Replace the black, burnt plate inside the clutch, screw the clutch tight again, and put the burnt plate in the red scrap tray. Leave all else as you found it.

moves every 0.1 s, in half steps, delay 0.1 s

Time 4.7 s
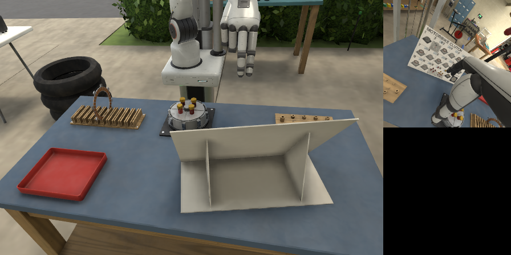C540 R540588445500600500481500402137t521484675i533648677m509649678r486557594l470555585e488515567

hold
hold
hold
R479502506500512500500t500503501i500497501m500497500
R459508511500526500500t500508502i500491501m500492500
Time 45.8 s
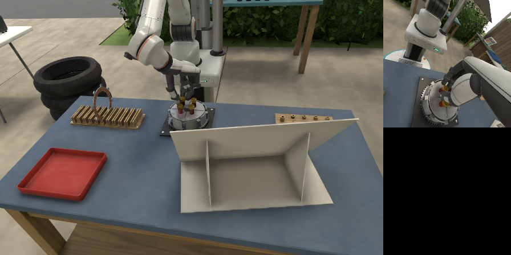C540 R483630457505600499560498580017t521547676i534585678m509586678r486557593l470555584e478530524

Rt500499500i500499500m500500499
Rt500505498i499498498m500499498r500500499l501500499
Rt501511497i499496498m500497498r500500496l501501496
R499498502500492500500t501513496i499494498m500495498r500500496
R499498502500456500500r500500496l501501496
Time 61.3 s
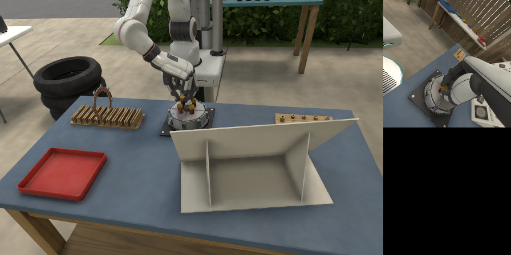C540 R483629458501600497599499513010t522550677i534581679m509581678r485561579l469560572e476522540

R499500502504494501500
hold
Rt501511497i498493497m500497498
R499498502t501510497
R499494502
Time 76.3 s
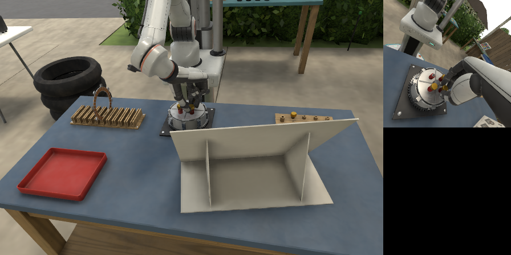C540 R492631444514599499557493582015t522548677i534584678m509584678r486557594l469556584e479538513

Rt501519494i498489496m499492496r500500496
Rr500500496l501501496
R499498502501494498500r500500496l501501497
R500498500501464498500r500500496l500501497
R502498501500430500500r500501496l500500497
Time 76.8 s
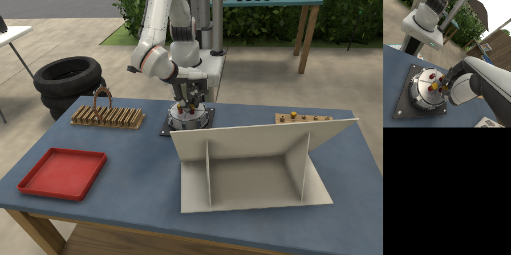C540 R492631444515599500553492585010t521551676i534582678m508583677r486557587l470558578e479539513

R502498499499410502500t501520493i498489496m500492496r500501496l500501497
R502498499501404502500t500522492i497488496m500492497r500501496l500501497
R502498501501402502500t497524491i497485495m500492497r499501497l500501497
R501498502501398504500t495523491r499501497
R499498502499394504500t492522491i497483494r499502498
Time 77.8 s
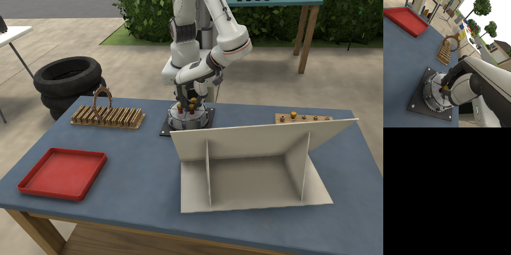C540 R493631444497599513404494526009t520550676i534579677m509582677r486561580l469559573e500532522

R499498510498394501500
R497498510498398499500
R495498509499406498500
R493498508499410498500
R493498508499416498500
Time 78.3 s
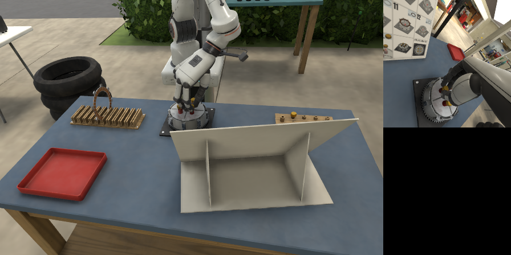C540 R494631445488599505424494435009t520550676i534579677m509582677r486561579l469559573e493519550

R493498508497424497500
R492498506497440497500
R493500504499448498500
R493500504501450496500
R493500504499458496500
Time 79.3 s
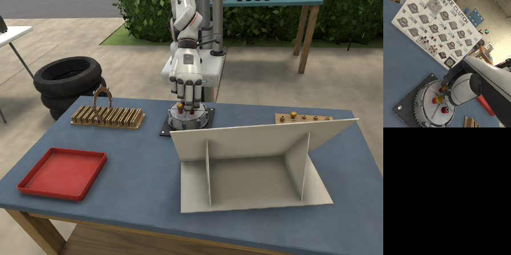C540 R493630446489599493505493400009t520551676i534580677m508582677r486561579l469559573e485515571

R494500500501484496500
R494500500501484498500
R494500500501484498500
R494500500501484498500
R494500500501484496500
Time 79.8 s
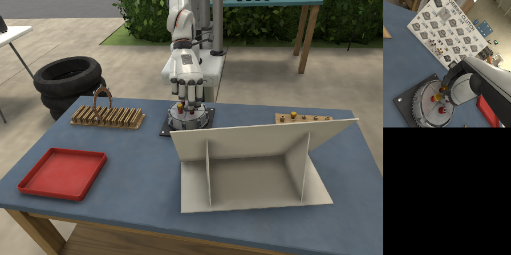C540 R493630446490599491522494403009t520551676i534580677m508583677r486561579l469559573e485515571

R494500498501484496500
R494500498501478496500
R494500498499474498500
R494500498499472498500
R494498498501472496500t503525491
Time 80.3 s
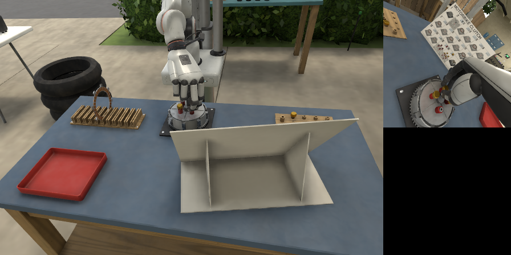C540 R492630446492599489542493410009t520552676i534580677m508583677r486561579l469559573e485515569

R495498496501472496500
R495498496501470496500
R495498496501468496500
R495498496501450496500
R495498496501430496500
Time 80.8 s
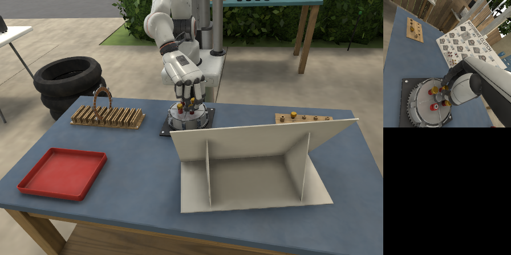C540 R492630446496599488569494428009t521552676i534581677m508583677r486561579l469559573e483516563

R495498494503416497500
R497498495503410497500
R498498493505404497500
R498496493505400497500
R500496494505410497500
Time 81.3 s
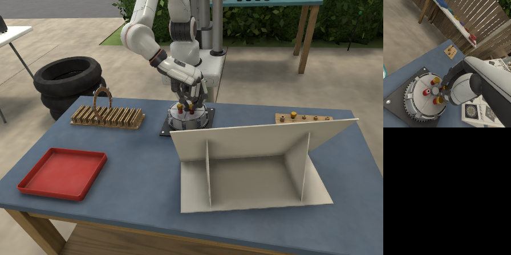C540 R491630445505599489600495504009t521552676i534581677m508582677r486561579l469559573e477522539

R502498494504450499500
R503498497504484499500
hold
hold
R502496501t500516495i498492497m501493497
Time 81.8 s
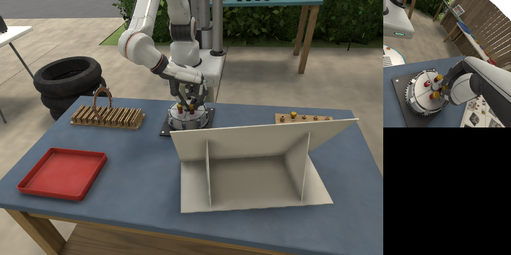C540 R491631445509599493593495537009t521552676i534581678m508582677r486561579l469559573e476529526

Rt500504499i500498499m500498499
R499498502t500499500i500501500m500501500
R499498502t500499500i500502500
Rt500499500i499502500m500502500
Rt500499500i500502500m500502500
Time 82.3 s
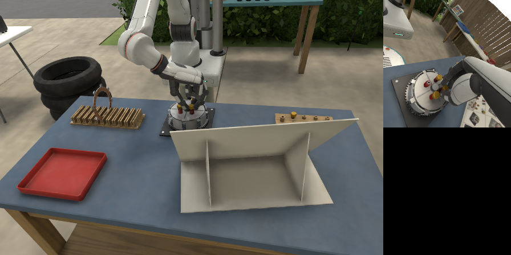C540 R491630445509599493593494536013t522549676i534583678m508584677r486561579l469559573e476529526

Ri500501500
R501496502500508500500t500499500
R501488504500546500500
R503482505500584500500m500499500
R502480507498600499500
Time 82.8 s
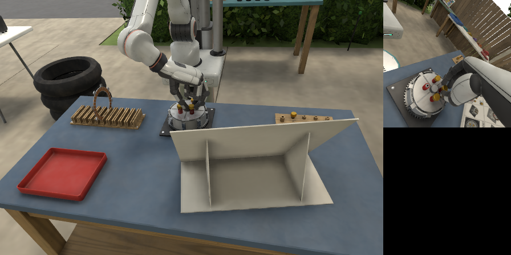C540 R492629445507599492599494514016t521548676i534585678m508586677r486561579l469559573e476527530

R502486507498600501500
R502490507496594501500i500501500r500500501l500500501
R503494505496586501500t500499500m500501500r500500504l501498505
R503496505496578501500t500498500i500502500m501501501r500499506l500498504
R501496502496560501500m501502501r500497509l501498507
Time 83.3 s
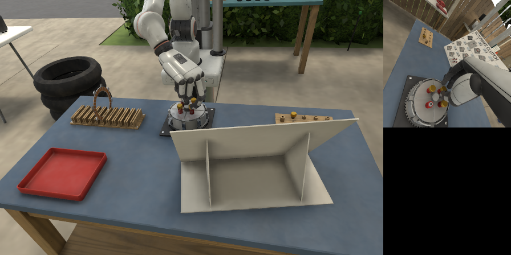C540 R492627445499600491575495434017t521547676i534586678m508585677r486561583l469558576e482517557

R501496502495542503500r500497507l501499506
R502498501497534503500r500500503l501499506
R501498502498532501500r500500503l500500503
R501498502498532501500l500499502
R501498502499532502500
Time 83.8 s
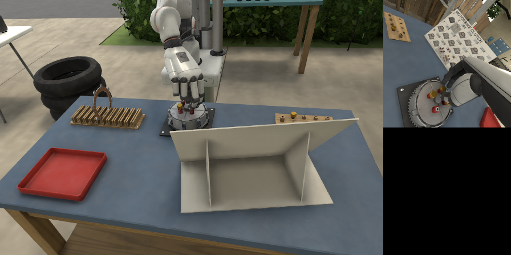C540 R492627446495599491544494410020t521546676i534587678m509587678r486558592l469556584e484515569

R500498500499530502500r500499502
R500498500499526502500
R502498501499522502500
R502498501499522502500
R500498500498522499500
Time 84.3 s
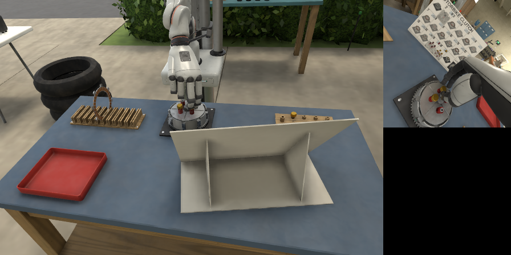C540 R492627446492599493520494402020t521546676i534587678m509587678r486557594l469555585e485515572

R500498500500522500500
R499500502500522500500
R500500500499522502500
R500498500499522502500
R500498500499522502500
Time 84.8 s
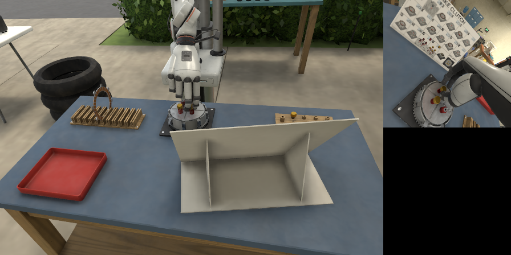C540 R493627446491599494499494400020t521546676i534587678m509587678r486557594l469555585e485515573

R498498499500530500500
R498498499500542500500
R501498498499546502500
R501498498499548502500
R501500498499554502500
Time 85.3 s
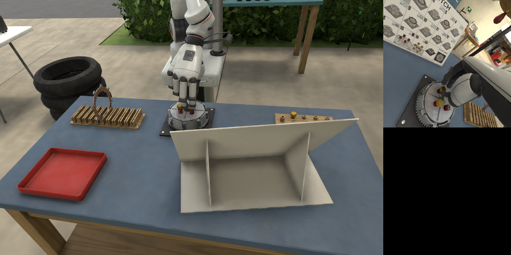C540 R493627446490599497465494406020t521546676i534587678m509587678r486557594l469555585e486515570

R501500498501570502500
R501500498501584502500
R501500498502592501500
R499502498502596501500
R497502497504600501500
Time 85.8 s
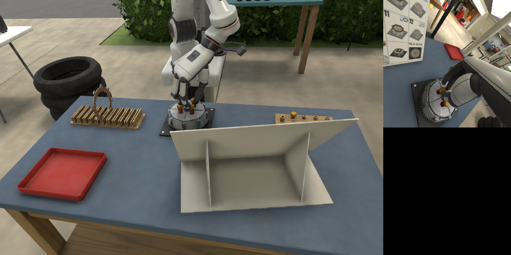C540 R493627445491600503411494454020t521546676i534587678m509587678r486557594l469555585e492518552

R499504498504606501500
R498504499504608499500
R496504501502610499500
R496502501502608499500
R496502501503608497500
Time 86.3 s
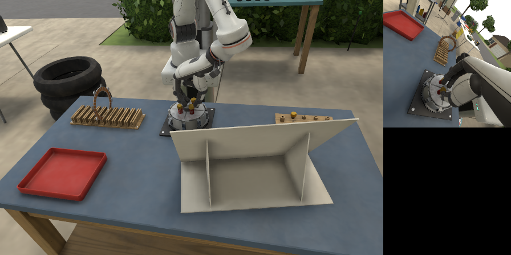C540 R493627444498600509414494550020t521546676i534587678m509587678r486557594l469555585e499531524

R495502503501608496500
R495502503501606496500
R496502505502600494500
R496504505500596494500
R496506505499592496500
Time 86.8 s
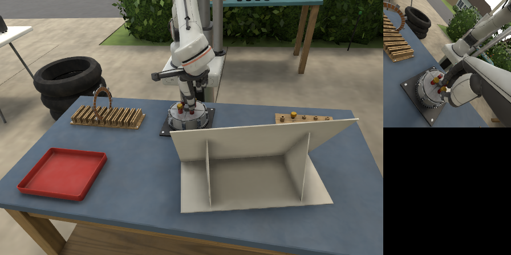C540 R492628444507600506494494600020t521546676i534587678m509587678r486557594l469555585e490542509

R496510505499586496500
R496512505497584495500
R499506504497558495500
R501498502497524495500
Ri499500500
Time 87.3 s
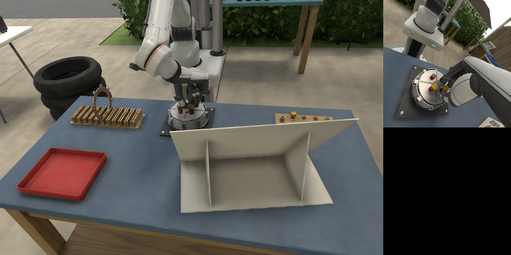C540 R492631445509600501557494582020t521546676i534587678m509587678r486557594l469555585e480539512

R499498502497500495500
hold
Ri500501501
Ri500500501m500498500
R502498501t500501500m500499500
Rt500505499i500498499m500497499r500500498l501501498
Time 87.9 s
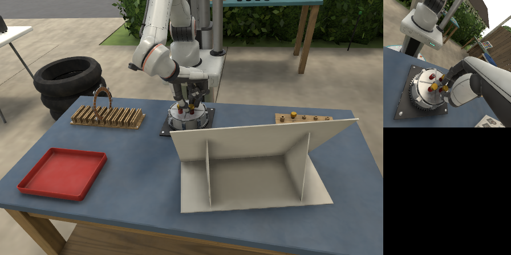C540 R492630444511599499557494582019t521546676i533587678m509586678r486557594l469555585e479538513

Rt501510498i500495498m500495498r500500496l501501496
Rt501512497i499494498m500494498r500500496
Rt501511497r500500496l501501496
R499498504500496500500i499495498m500496498r500500496l501501496
R499498502500468500500t501511497m500495498r500500496
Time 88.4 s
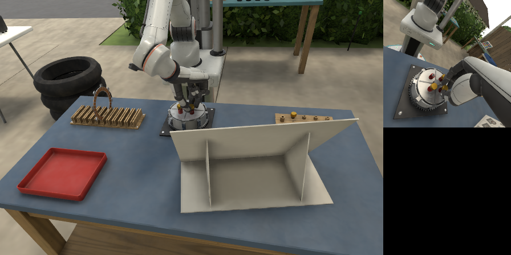C540 R492631444511599499557494582012t521551676i533584677m509583677r486557588l470557579e479538513

R502498501499432502500t501509498i500495499m500496499r500501496l500501497
R502498501499412502500t501507498i500497500m500497499r499501496l500501497
R502498501499402502500t501509497i499496499r499501496l500501497
R502500501501398502500t501511496i499495498m500496498r499501497l500501497
R502500501501396504500r500502498l500501498
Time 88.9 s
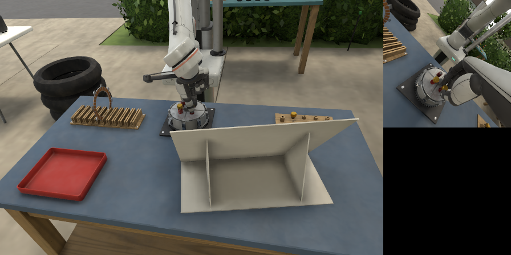C540 R493630444510599505490496599012t522551676i533584678m509583677r486558582l470558574e487542509

R501498502501394504500t501511497r500502498
R501498502499392504500
R501498504499394504500r499502499
R499498504499394504500
R499498504499394502500
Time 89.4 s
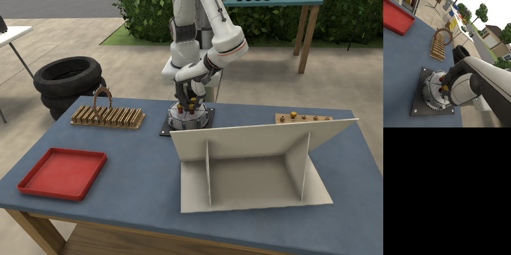C540 R493631445500600510411495545011t522550676i534583677m509582677r486560580l469559573e499534520

R499498504498392501500
R496498505498394499500
R496498505498400499500
R497498503498402499500
R497500503497408497500
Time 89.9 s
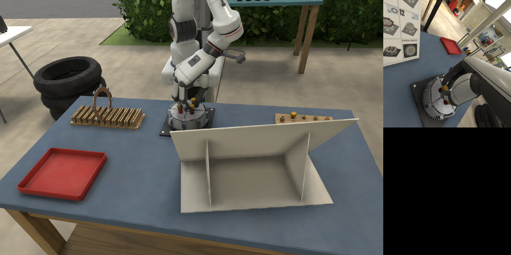C540 R493630445491599505414495449011t522550676i534583677m509582677r485561580l469559573e495520546

R494500505497412497500
R495498503497426497500
R495500503497446497500
R496500501499458498500
R498500501499460498500
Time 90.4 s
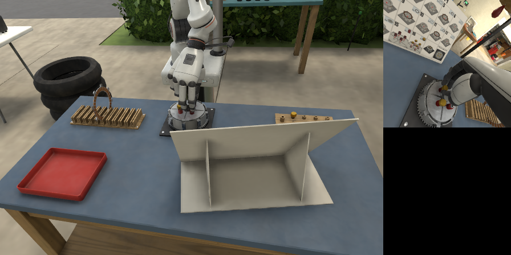C540 R493630446490600498466495406011t522550676i534583677m509582677r485561580l469559573e486516566

R498500501499460498500
R498500501499466496500
R498500499501474498500
R498500501501478498500
R498500501499480498500
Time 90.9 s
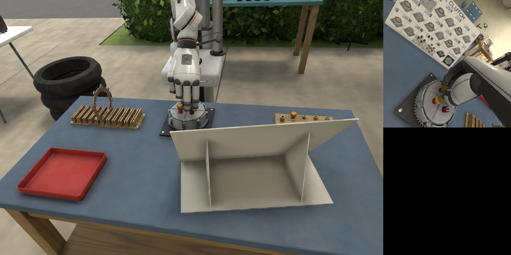C540 R493630446491600496498495400011t522551676i534583677m509583677r485561580l469559573e485515570

R498500499499480498500
R498500499501478498500
R498500499501478498500
R498500499501478498500
R500500500500480500500
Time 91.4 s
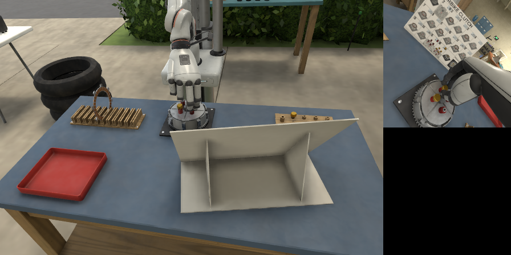C540 R492630446493600494518495402011t522551676i534584677m509582677r485561580l469559573e485515570

R500500500501478498500
R500500500501474498500
R500500500501468498500
R500500500501466498500
R500500500501464498500
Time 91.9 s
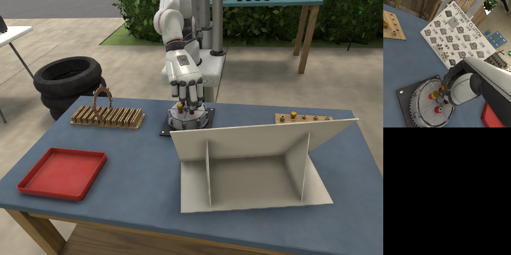C540 R492630445495600493542495409011t522551676i534583677m509582677r485561580l469559573e485515568

R500500500501464498500
R500498500501464498500
R500498500501450498500t500512496i499496499
R498498499501430498500
R499498498502416499500
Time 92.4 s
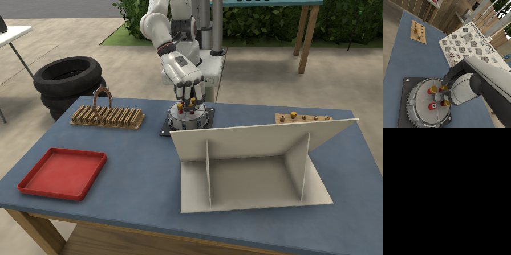C540 R492630445498600490575495434011t522550676i534584677m509582677r485561580l469559573e483516559

R499498498505408497500
R499498498505398497500
R499498498504394499500
R501498498504402499500
R500498500506438500500
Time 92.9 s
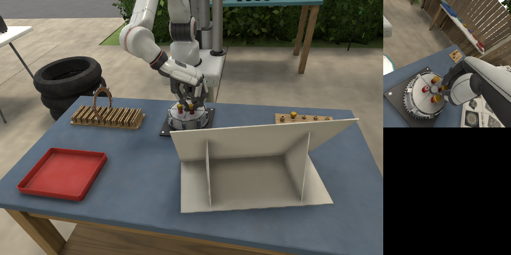C540 R492630444505600492598496518011t522551676i534584677m509582677r485561580l469559573e476525534

hold
R501498502
hold
R501498502502500501500
R499498504
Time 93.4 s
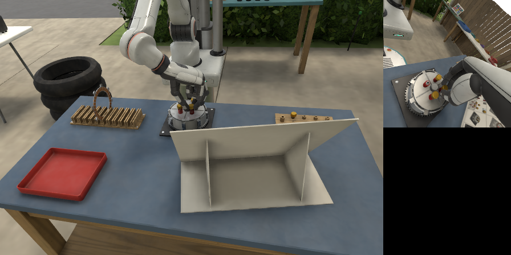C540 R492630444507600495593496536011t523551676i534584677m509582677r485561580l469559573e476529525

Rt499508497i499497499m500498499
Rt500503499i500499500m500499500
Rt500499500i500501500m500501500
Rt500499500i500501500
R499498504500508500500t500499500i500502500m500502500
R500490506499544502500i500501500m500501500
R500482506499584502500
